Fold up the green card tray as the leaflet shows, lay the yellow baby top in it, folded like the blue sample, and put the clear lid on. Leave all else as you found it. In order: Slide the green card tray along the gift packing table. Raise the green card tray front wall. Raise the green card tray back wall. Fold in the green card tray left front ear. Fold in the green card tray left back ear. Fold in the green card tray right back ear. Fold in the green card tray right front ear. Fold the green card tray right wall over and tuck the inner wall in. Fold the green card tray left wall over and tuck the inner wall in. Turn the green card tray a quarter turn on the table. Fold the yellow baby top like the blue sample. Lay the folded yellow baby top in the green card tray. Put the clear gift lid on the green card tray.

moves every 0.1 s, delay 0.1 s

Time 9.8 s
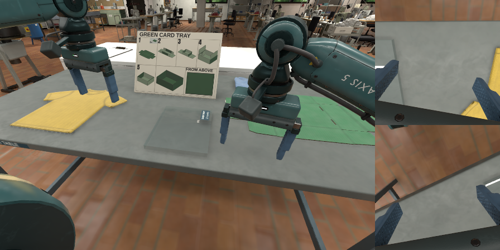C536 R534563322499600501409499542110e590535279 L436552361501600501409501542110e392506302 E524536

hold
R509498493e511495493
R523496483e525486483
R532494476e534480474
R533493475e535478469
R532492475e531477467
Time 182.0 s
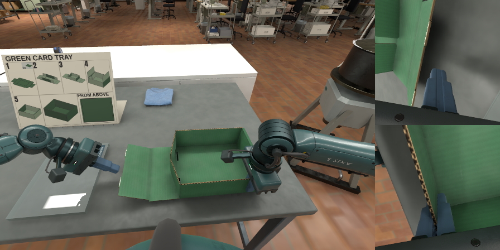C541 R544613315501600506491495599002e613562287 L446611329571570509430571494000e370551264 E494541

R500504500502500500500 L527500503
R500505501501500499500 L521497503
R499505501500500499500 L517491501
R499505501500500500500 L515485501
L517484501
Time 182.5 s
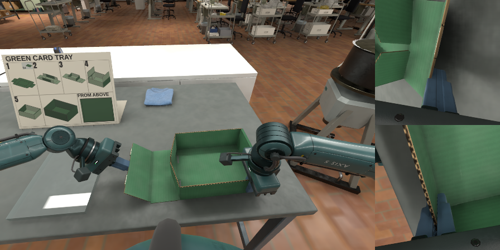C541 R544613315504600508490492599002e613562287 L458610331570571509430571493000e374552271 E494541

L519486501499500501500
L517487501499500503500e506489513
L516486501499500504500
L516486502500500506500
L515488502499501506500
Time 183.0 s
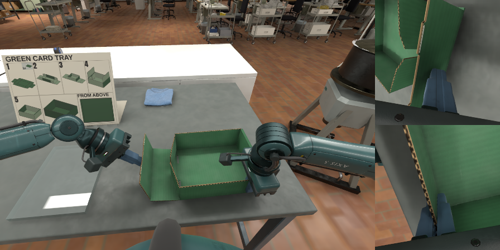C541 R544613315504600508490492599002e613562287 L466603331567573509427568492000e376549276 E494541

L509493502499501504500
L503497501
L501499500
hold
hold
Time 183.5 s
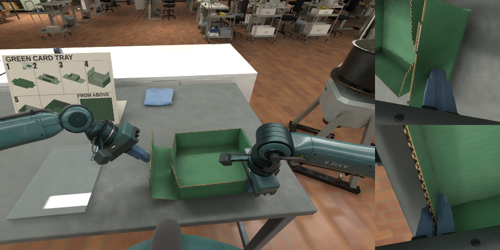C541 R544613315504600509490492599002e613562287 L470600331563578508423563493000e379546280 E494541

hold
L497493500500500501500
L493486499500500503500
L489479499500501506500
R500505500 L488477499500503507500
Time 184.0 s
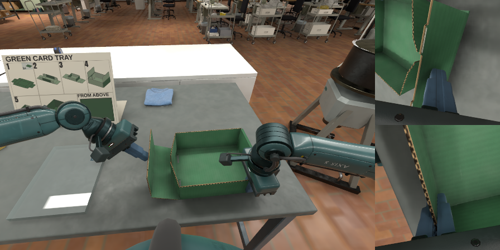C541 R544613315504600509491492599002e613562287 L468596331560580508421561493000e378542280 E494541

L492484500500502505500
hold
hold
hold
hold
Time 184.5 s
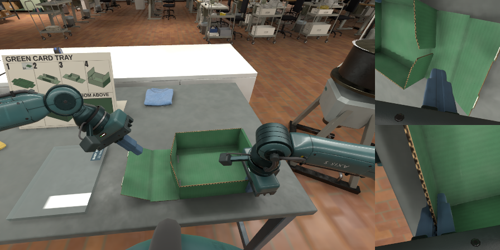C541 R544613315504600509491492599002e613562287 L465591331555583507417556495000e378540280 E494541

hold
L500501501
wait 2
L500500501
hold
L500500501500501500530
L503501501502507502500
L505501500505514504500
L507501500506517505500
